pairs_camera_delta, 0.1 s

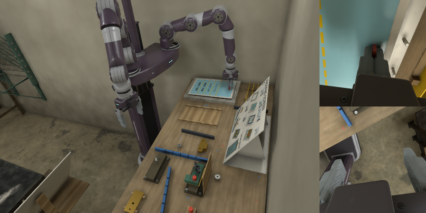R -126 51 996, 15 79 59, -65 53 -55, 94. L 482 -132 1508, 15 79 59, 90 13 -41, 5. Base. Camera 904, -15 -79 -59

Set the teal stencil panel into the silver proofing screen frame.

R: position x=+0 y=+0 z=+0 | L: position x=-1 y=+2 z=+0 rotation rx=-0.2 ry=+0.2 rz=+0.7 grip=-5
